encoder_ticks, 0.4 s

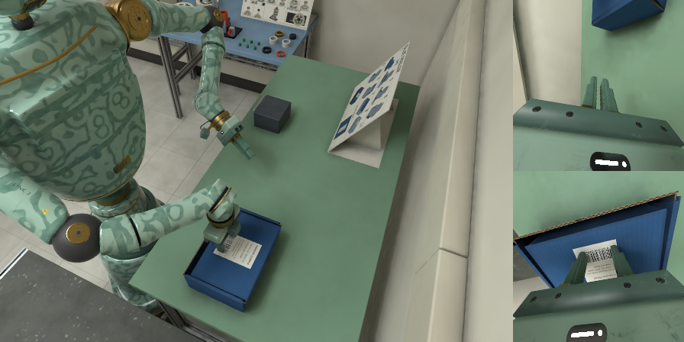R joints 67 4 -88 66 93 -94 88, 475 4 870, 1 0 -100, -7 100 0, 44. L joints 23 71 -71 129 -15 -55 19, 398 266 931, 84 -18 -50, -49 10 -86, 8. Torso joints 407. Base. Camera 772 -327 1726, -32 54 -78, 87 50 -1
2810,2098,1044,2801,3105,977,3050,44,2306,2857,1235,3512,1873,1426,2268,8,407,0,0,2048

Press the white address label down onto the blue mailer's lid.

2806,2105,1039,2822,3105,974,3066,44,2307,2858,1236,3512,1873,1426,2267,9,407,0,0,2048
